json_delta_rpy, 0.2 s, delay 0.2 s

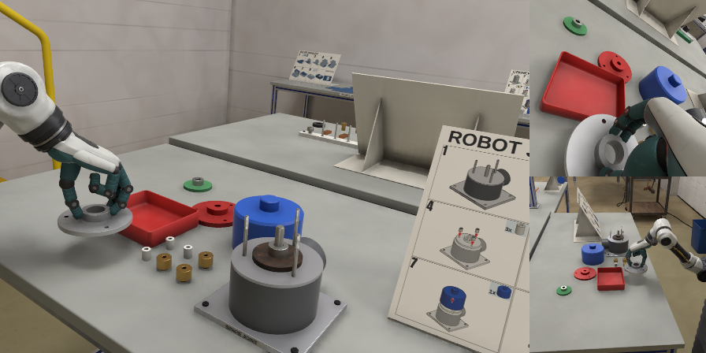R 442 -309 85, 0 1 -100, 95 -32 0, 38, tips 15 20 124, 24 73 126, 6 73 125, -10 43 56, -22 42 51. Base. Camera 79 -900 387, 77 54 -33, 60 -80 8

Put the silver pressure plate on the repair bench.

{"arm": {"position": {"x": -3.3, "y": 2.6, "z": -20.2}, "grip": 0.24}}
